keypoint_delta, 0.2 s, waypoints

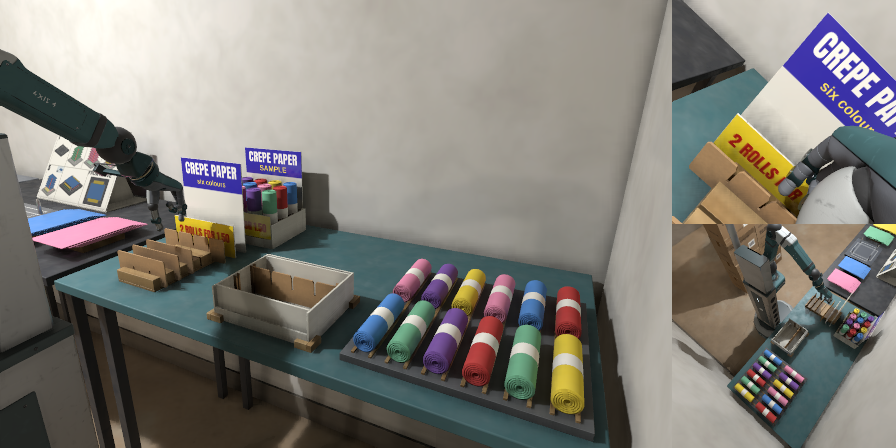R -404 328 989, 2 100 5, 47 -5 88, 33, tips 15 13 125, 15 79 126, 6 44 74. Base. Camera 432, 0 32 95, 100 0 0

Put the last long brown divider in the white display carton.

R507500508502500515490500493t500509500i500488500m500500501 B501500500
